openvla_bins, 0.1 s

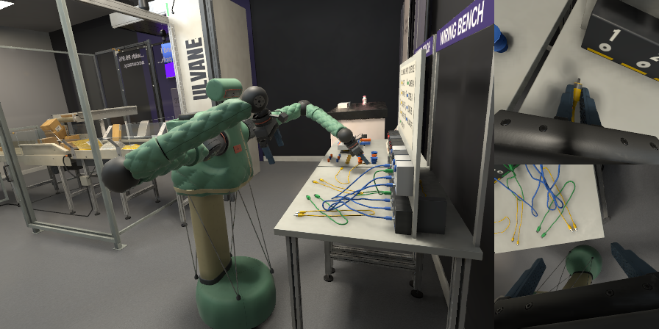R 106 -48 1020, 39 81 45, -35 58 -74, 110. L 724 -16 1688, 65 76 6, -22 26 -94, 12. Base. Camera 1374, -10 -97 -24

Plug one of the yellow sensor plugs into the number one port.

128 128 128 128 128 128 254 138 132 120 129 137 131 0 128 128 128
